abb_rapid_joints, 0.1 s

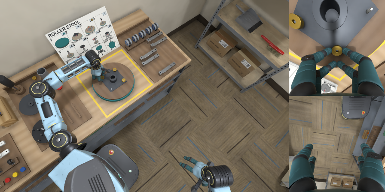R joints 116 71 -83 113 -68 115 138, 376 -303 1048, 0 0 -100, 0 100 0, 112, tips 19 -66 131, 19 66 131, -19 66 131, -19 -66 131. L joints 89 78 -91 87 -90 88 -143, 463 475 849, 0 0 -100, -89 -46 0, 23, tips 19 20 131, 19 -19 131, -19 -8 128, -19 7 128. Torso joints 590. Base. Camera 220 -29 1861, 32 17 -93, 66 -75 9
T_ROB_R: MoveAbsJ [115.8,71.2,-82.8,113.4,-68.2,115.0,137.7], vmax, fine, tool0;
T_ROB_R: g_MoveTo 111.7;
T_ROB_R: Set_thumb [18.6,-65.8,131.2];
T_ROB_R: Set_index [18.6,65.7,131.2];
T_ROB_R: Set_middle [-18.6,65.7,131.2];
T_ROB_R: Set_ring [-18.6,-65.7,131.2];
T_ROB_L: MoveAbsJ [89.5,77.7,-90.7,87.2,-89.9,88.5,-143.0], vmax, fine, tool0;
T_ROB_L: g_MoveTo 22.7;
T_ROB_L: Set_thumb [18.9,19.5,130.8];
T_ROB_L: Set_index [18.6,-19.4,131.2];
T_ROB_L: Set_middle [-18.6,-7.5,127.7];
T_ROB_L: Set_ring [-18.6,7.3,127.7];
Set_torso [589.7];
Set_base [0.0,0.0,0.0];

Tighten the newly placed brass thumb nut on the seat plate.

T_ROB_L: MoveAbsJ [88.5,79.2,-89.5,90.7,-90.3,88.7,-103.9], vmax, fine, tool0;
T_ROB_L: g_MoveTo 30.4;
T_ROB_L: Set_thumb [19.0,22.1,130.7];
T_ROB_L: Set_index [18.6,-24.0,131.2];
T_ROB_L: Set_middle [-18.6,-12.0,127.6];
T_ROB_L: Set_ring [-18.6,11.8,127.7];
Set_base [-0.1,0.1,0.0];
